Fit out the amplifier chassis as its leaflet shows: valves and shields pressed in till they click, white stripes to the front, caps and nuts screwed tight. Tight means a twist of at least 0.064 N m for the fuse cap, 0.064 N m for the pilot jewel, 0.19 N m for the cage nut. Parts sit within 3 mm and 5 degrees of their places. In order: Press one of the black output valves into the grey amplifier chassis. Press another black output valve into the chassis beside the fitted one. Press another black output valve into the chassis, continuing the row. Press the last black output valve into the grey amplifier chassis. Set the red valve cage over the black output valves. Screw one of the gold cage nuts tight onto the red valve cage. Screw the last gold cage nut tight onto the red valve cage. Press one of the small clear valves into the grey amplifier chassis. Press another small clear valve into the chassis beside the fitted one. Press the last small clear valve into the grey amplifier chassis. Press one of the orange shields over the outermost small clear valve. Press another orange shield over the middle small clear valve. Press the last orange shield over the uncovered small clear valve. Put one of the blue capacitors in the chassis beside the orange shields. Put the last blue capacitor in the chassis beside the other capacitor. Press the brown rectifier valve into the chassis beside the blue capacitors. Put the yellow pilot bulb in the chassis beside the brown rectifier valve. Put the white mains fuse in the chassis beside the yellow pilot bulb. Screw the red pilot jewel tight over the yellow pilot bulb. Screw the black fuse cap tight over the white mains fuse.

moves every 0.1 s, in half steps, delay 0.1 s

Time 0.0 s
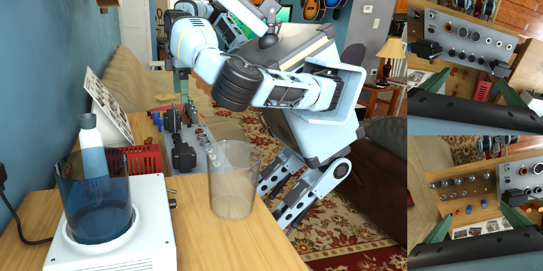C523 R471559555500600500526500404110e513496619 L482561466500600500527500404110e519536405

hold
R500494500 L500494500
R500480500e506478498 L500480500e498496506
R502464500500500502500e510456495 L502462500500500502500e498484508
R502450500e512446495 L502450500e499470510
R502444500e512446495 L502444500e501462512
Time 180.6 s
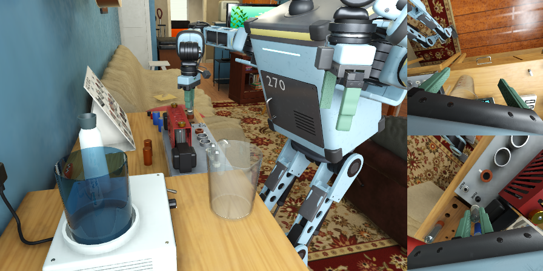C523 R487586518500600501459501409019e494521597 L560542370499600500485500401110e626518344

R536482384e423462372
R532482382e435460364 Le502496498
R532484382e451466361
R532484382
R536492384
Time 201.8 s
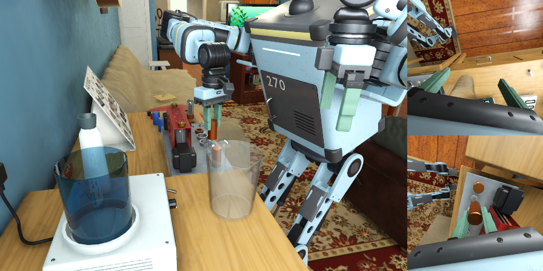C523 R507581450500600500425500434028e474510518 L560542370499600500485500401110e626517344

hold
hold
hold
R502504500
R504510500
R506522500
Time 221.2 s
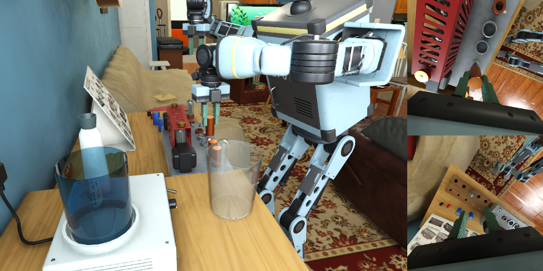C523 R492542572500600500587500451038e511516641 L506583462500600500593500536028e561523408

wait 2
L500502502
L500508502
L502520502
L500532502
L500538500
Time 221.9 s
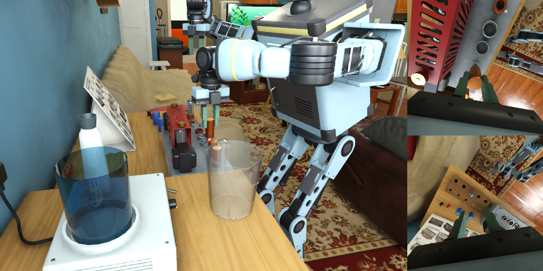C523 R492542572500600500587500451038e511516641 L506585462500600500593500536028e561524408

L500538500
L500538498
L500536500
L500530500
L500520500500504500500
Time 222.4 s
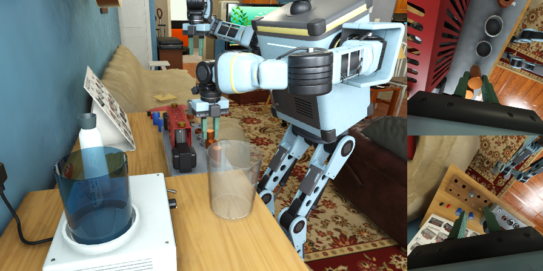C523 R492542572500600500587500451038e511516641 L506595462500600500593500536028e561530409

L500512502500528500500e498498502
L500508502500556500500
L500502500500568500500
L500502500500568500500
L500502500500568500500
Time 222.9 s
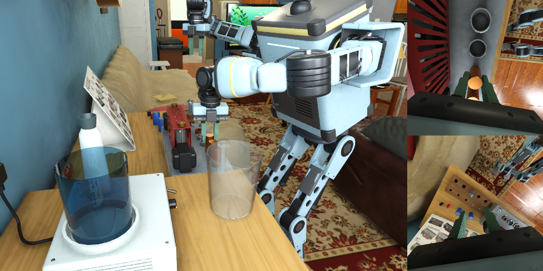C523 R492542572500600500587500451038e511516641 L506598462500600500600500503028e560530409

L500500500500566500500
L500500500500542500500
L500500502
hold
L500500502500502500500
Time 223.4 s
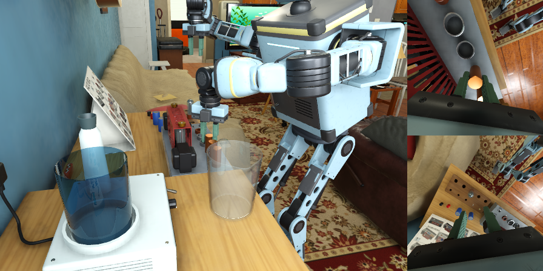C523 R492542572500600500587500451038e511516641 L506599462500600500592500461028e560531409

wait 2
L500502502
L500506500
L500508500
L500510500
hold
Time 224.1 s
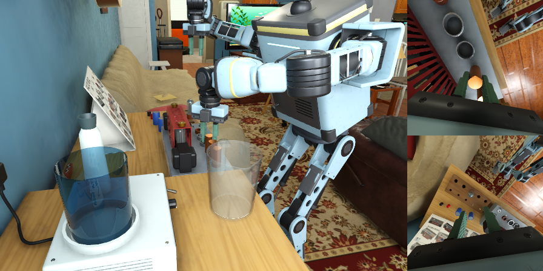C523 R492542572500600500587500451038e511516641 L505599462500600500592500460028e560531409

hold
L500506500
L500504500
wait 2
L500504500500500500515
L500504500500500500510
hold
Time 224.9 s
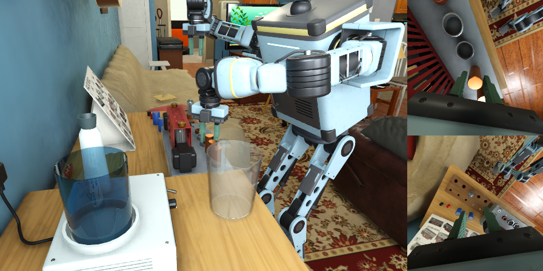C523 R492542572500600500587500451038e511516641 L506599462500600500591500459043e560531409

hold
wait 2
R488514491500502500512 L500480500
R475532483500504500500 L502456500
R461554472500506500500 L508428494500504500500
R452570461500510500500 L521410487500512500500e519446481
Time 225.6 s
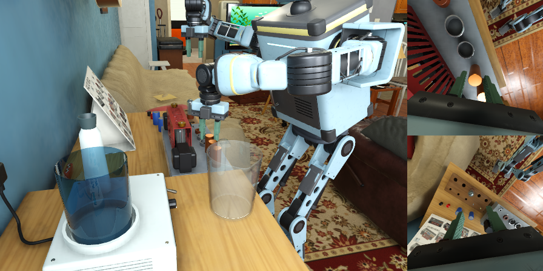C523 R489545570500600500586500450050e510517640 L506595462500600500592500460038e561529409

R444582453500512500500 L542406466500524500500
R439588449500512500500 L563414449500536500500
R437592447500512502500 L578430434500546498500
R439592447500512502500e462518454 L586444428500550498500
R441592449498512502500e463518448 L590450427500550498500
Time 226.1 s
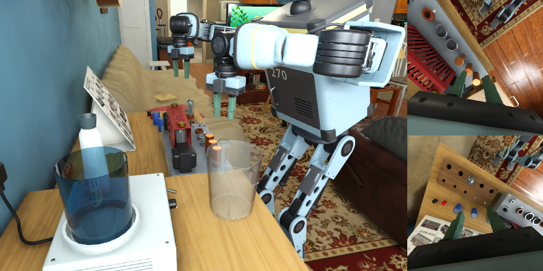C523 R474567558500600500581500441050e500521630 L519572452499600500578500437038e574517398

R441592451498512502500 L592450429500552498500
R440590453500510502500 L590450429500552498500
R442584455500510502500 L588448429498552500500e612490468
R454578464500510500500 L590450429498552498500e611494476
R469568476 L590448433500552498500e611500484
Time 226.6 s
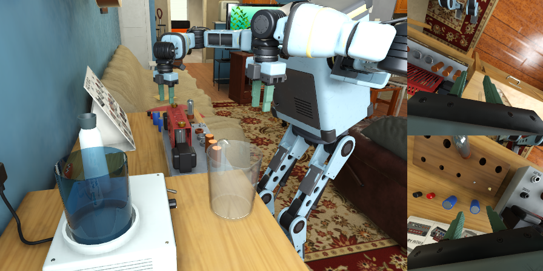C523 R458591545500600501574500433050e490528614 L543558433499600500540500409038e603514385

R483554489498502502500 L588450433500550498500e607506492
R492534496 L582450434500548498500e600508497
R500518500 L569458440500540498500
R500506500 L555468449500532498500
L538480464498524498500
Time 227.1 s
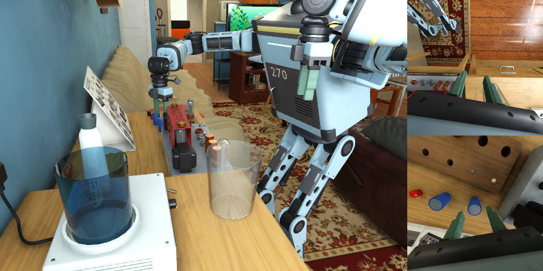C523 R454604542500600500572500431050e489533609 L565545416499600500498500400038e630515383

L523492479498516498500
L511498491
hold
L500500500500500500500
hold
R500502500
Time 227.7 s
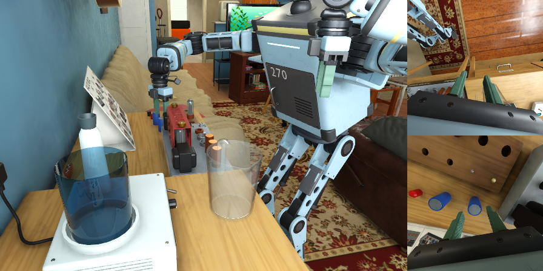C523 R454604542500600500572500431050e489533609 L570542410500600500485500401038e637517384

R500522502
R498542502
R498546504
R500538504500502500500
R502522502
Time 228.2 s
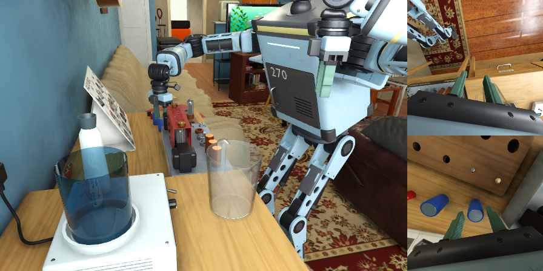C523 R454611542500600500572500431050e489536608 L570542410500600500485500401038e637517384

R500508500
hold
hold
R500500500502500500479
hold
hold
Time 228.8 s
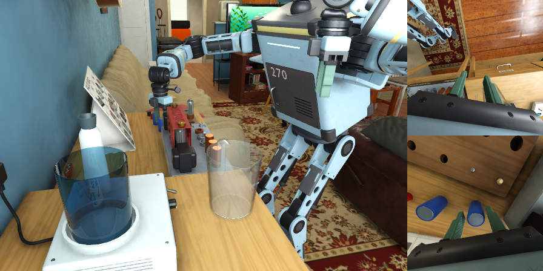C523 R454613542500600500572500431042e489537608 L570542410500600500485500401038e637517384

hold
hold
R500500500500500500493
R500500500500500500504
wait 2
R500478500
R500452498
R502420498
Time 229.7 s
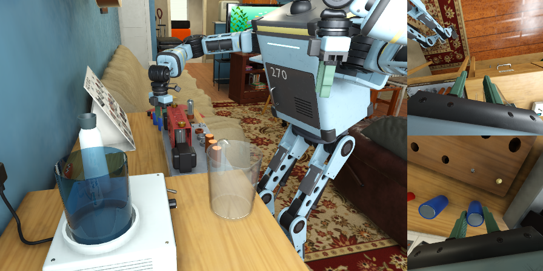C523 R454610542500600500572500431034e489536608 L570542410500600500485500401038e637517384

R504398498
R504382492
R509382484e496450496
R528394461500498498500
R548410434500496500500
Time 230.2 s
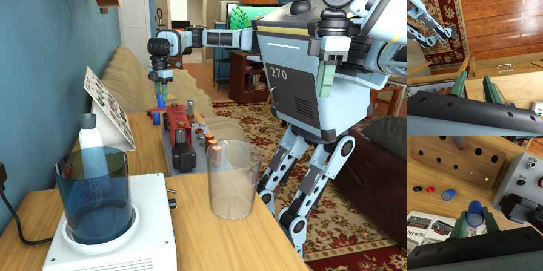C523 R456582540500600500572500431034e489526610 L570542410500600500485500401038e637517384

R563434413500496500500
R569452400500496500500
R572464396500496498500e482476417
R569466400500496500500e488472415
R573468404500496500500e493478411
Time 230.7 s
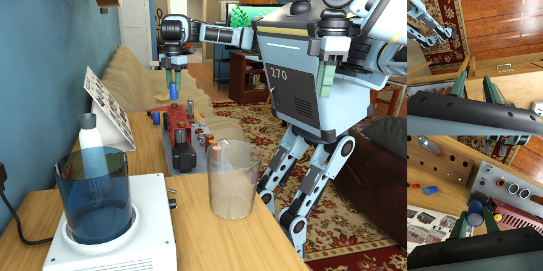C523 R473567515500600501575500433034e484518593 L570542410500600500485500401038e636517384

R575466406e499476414
R575470406500496498500
R573466404498496500500
R573484406498496500500
R567500409
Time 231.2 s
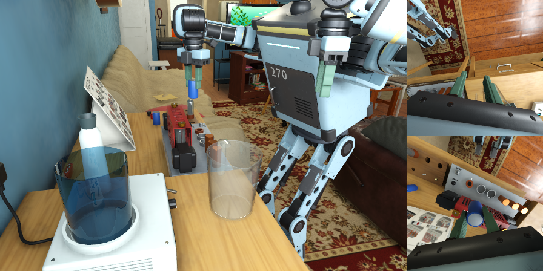C523 R493558489500600500577500436034e485512568 L570542410500600500485500401038e636517384

R550532433500498500500
R530562460500498500500
R511576483e501532482
R502574496
R500572502
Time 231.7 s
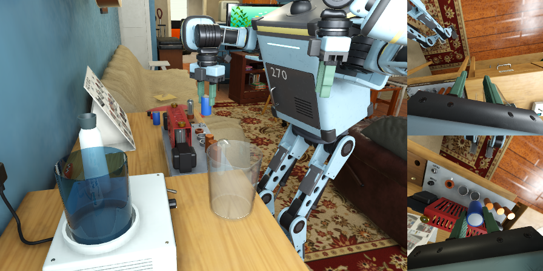C523 R503571476500600501578501437034e488516552 L570542410500600500485500401038e636517384

R500572502
R498570500
R498568500
R500554500
R500538500
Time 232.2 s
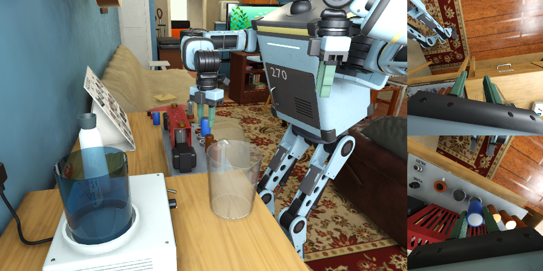C523 R503590476500600500578500437034e487526551 L570542410500600500485500401038e637517384

R500518500
hold
R500500500
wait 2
R500502502
R500506502
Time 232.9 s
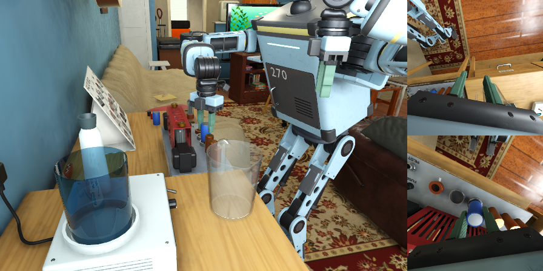C523 R503594476500600500578500437034e487529551 L570542410500600500485500401038e637517384

R500508502
R500508500
R500510500
R500512498
R498508498
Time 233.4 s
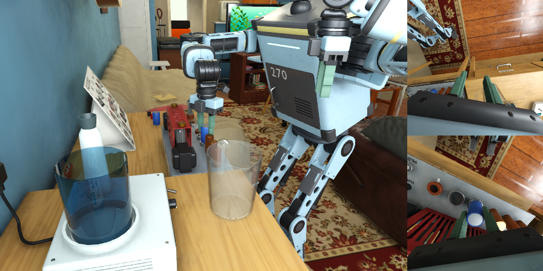C523 R503596477500600500578500437034e487530551 L570542410500600500485500401038e637517384

hold
R500500500
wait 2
R500506500
R500510502
R502510502
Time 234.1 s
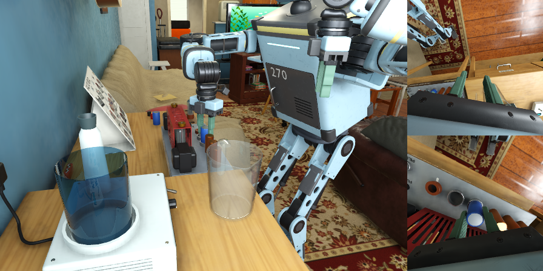C523 R503598476500600500578500437034e488531551 L570542410500600500485500401038e637517384

R502508500
hold
hold
R500502500
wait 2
R500502498500500500515
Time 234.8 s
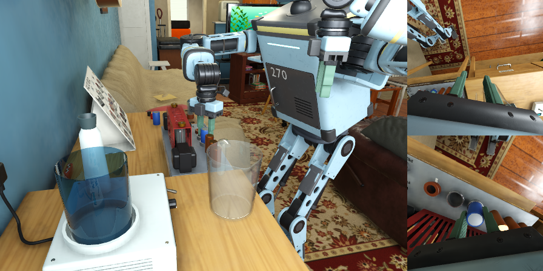C523 R503599477500600500578500437034e488532551 L571542410500600500485500401038e636517384

R500502498500500500509
hold
hold
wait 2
R500482500
R500458500
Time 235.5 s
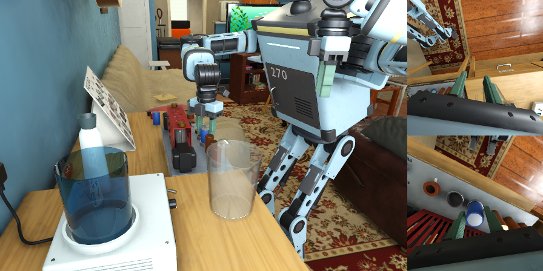C523 R503599476500600500578500437043e488532551 L571542410500600500485500401038e637517384

R500430500
R496412506
R481406527500502500500
R463416554500506500500
R448452579500510498500e481470585
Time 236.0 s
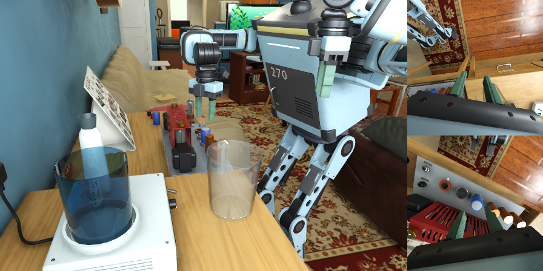C523 R501580479499600500577500437043e486522554 L571542410500600500485500401038e637517384

R439486595500512498500
R432506603500512500500
R430510602500512500500
R432512603502512500500
R432510603502510500500
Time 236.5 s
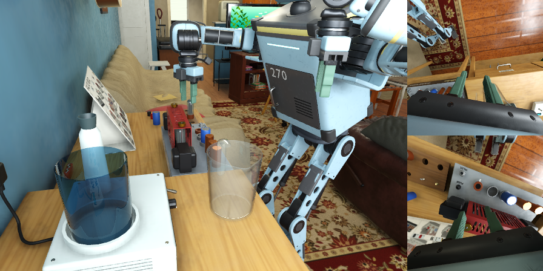C523 R484575504500600499570500429043e483520581 L570542410500600500485500401038e636517384

R433510601500510500500e515502591
R433512599500512500500
R433512597500512500500
R433516601502512500500
R428514604502512500500
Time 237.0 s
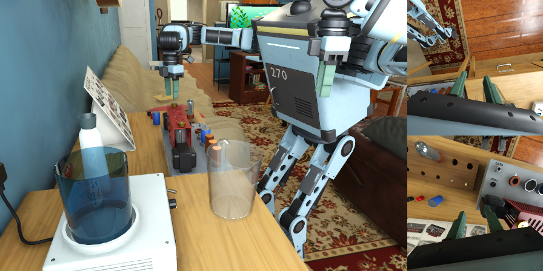C523 R466578530500600499563499422043e487522605 L571542410500600500485500401038e636517384

R430514602500512500500
R435522597500512500500e524504547
R444534583502510500500
R459554562502508502500
R474572539
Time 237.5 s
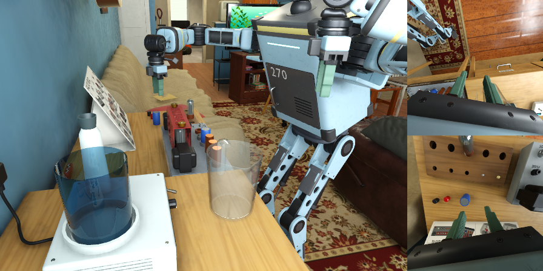C523 R448584557501600500554499416043e493524619 L571542410500600500485500401038e637517384

R485572519500502500500
R494564508500502500500
R498550502
R500536500
R500518500
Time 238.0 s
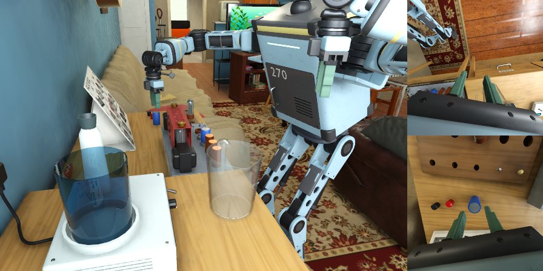C523 R444601562500600500552500414043e494531620 L570542410500600500485500401038e637517384

R500506500
hold
hold
R498522502500500500507
R498542504
R500546504
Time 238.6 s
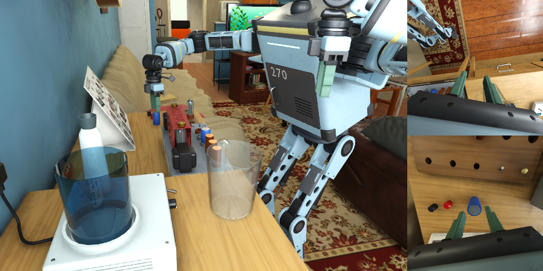C523 R444605562500600500552500414050e493532619 L571542410500600500485500401038e637517384

R500534502
R500520500
hold
hold
hold
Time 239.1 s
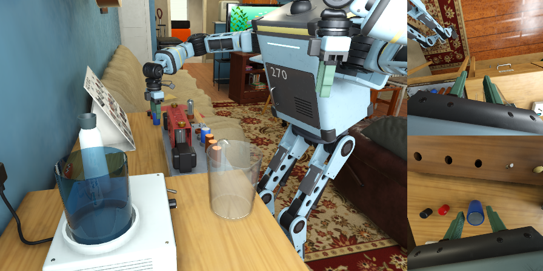C523 R444613563500600500552500414050e493535618 L571542410500600500485500401038e637517384

R500500502500500500479
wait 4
R500500500500500500494
hold
hold
R502480500
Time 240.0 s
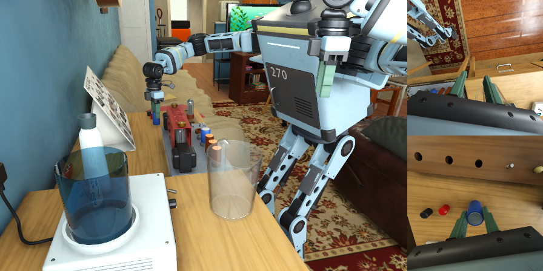C523 R444613563500600500552500414033e493535618 L570542410500600500485500401038e637517384

R502454498e502476508
R502422492e501464510
R507400484500496500500
R524398463500490500500
R545408440500486500500
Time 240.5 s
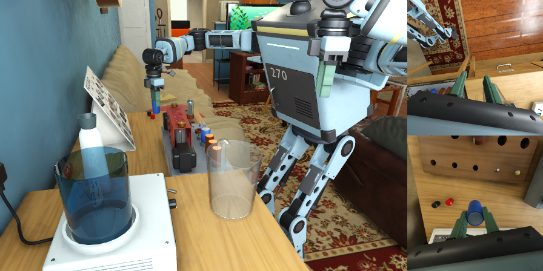C523 R445595561500600500553500415033e494529620 L570542410500600500485500401038e636517384

R562430421500480500500
R569446410500478498500
R573458404500478498500e477478449
R575460402500476500500e475474439
R575462404500476500500
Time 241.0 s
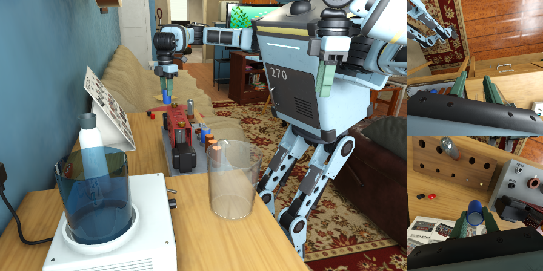C523 R461580541500600500567500426033e490523612 L570542410500600500485500401038e636517384

R577462404500476498500
R575460404500478498500
R573460402500476500500
R571460402500476500500e489472405
R569462400498478500500e495472400
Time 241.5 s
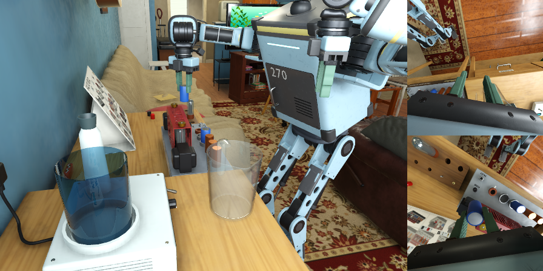C523 R484568512500600501583501444033e484517591 L570542410500600500485500401038e636517384

R567478403498478500500e501482400
R561502413500480500500e505496410
R543538440500486500500e503516438
R526568469500492500500e500534466
R511578491e499538486
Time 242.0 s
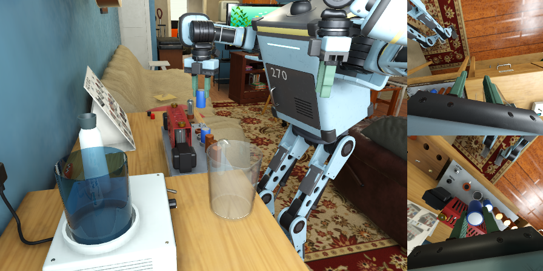C523 R499569491499600501591501459033e484515567 L571542410500600500485500401038e636517384

R504578498e498540498
R502574500e498538500
R500570500e498536500
R500554500
R500538502
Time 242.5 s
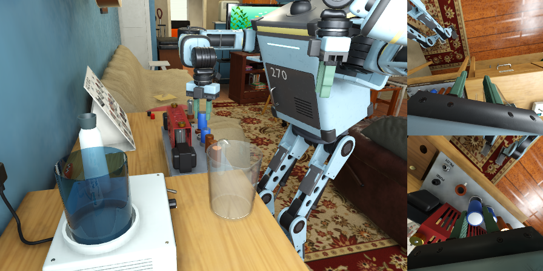C523 R500589490500600501591501460033e484525565 L570542410500600500485500401038e636517384

R500520502
hold
R500500500
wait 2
R500502498
R500506496
R500510498
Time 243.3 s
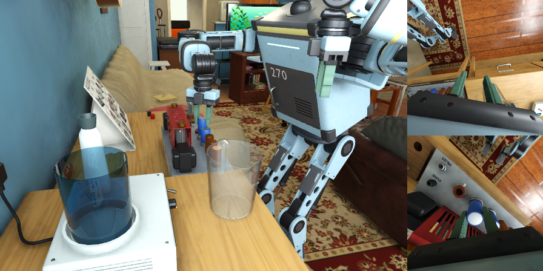C523 R500593490499600500591501460033e484528565 L570542410500600500485500401038e636517384

R500510500
R500512500
R500512500498500498500
R502508500
R500502500500500500500
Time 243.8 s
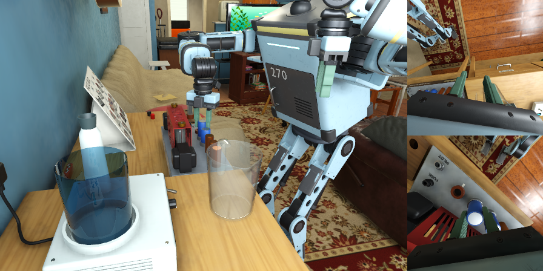C523 R500596490500600500592500460033e484530564 L570542410500600500485500401038e636517384

hold
hold
R500504500
R500510500
R500512500
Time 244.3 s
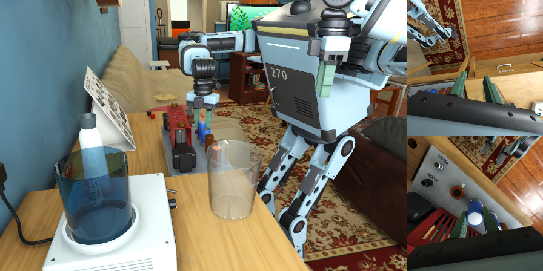C523 R500597490500600500592500460033e484530564 L570542410500600500485500401038e636517384

R500508500
hold
R500502500
L500500500
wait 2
R500502500500500500514
R500502500500500500510
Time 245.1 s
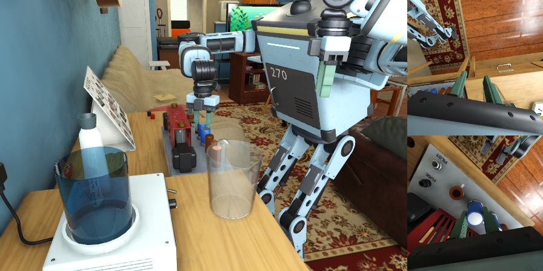C523 R500598490500600500592500460033e484531564 L571542410500600500485500401038e636517384

hold
hold
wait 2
R502478502
R502454506500506500500
R497436518500524500500
